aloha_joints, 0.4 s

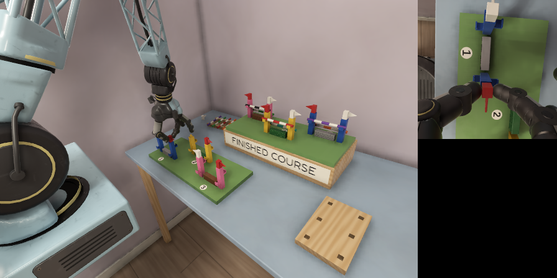R joints -5 29 24 132 -3 13 28, 498 275 135, 5 23 -97, 100 1 5, 13, tips 0 -20 175, 30 95 176, 0 17 178, -30 95 176. Torso joints 499. Base. Camera 114 -432 544, 56 66 -50, 72 -69 -12
[-0.093, 0.501, 0.422, 2.297, -0.049, 0.231, 0.489, 0.09, 0.000, -0.020, 0.175, 0.030, 0.095, 0.176, 0.000, 0.017, 0.178, -0.030, 0.095, 0.176, 0.499, 0.000, 0.000, 0.000]

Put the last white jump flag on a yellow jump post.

[-0.065, 0.456, 0.454, 2.293, -0.031, 0.282, 0.480, 0.16, 0.000, -0.024, 0.175, 0.030, 0.120, 0.160, 0.000, 0.022, 0.178, -0.030, 0.120, 0.161, 0.500, 0.000, 0.000, 0.000]
